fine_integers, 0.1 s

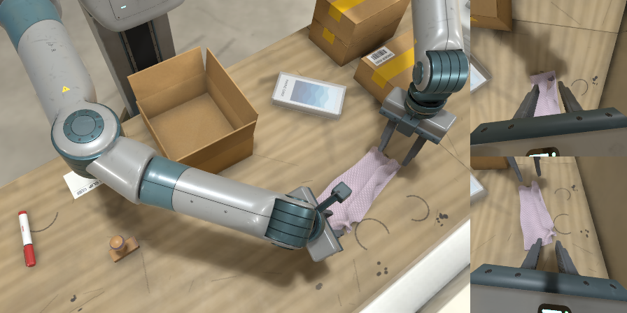R 797 49 57, 6 54 -84, 98 -20 -6, 36. L 753 281 73, 8 2 -100, 97 23 9, 50. Camera 885 -258 809, -40 27 -88, 57 82 -1
79667,4910,5725,-20953,-16721,-5638,3573,75272,28136,7326,19191,24190,1054,5041

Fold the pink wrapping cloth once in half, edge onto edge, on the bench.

79958,5462,5921,-20428,-19198,-5537,3723,75261,28158,7305,19192,24189,1053,5041
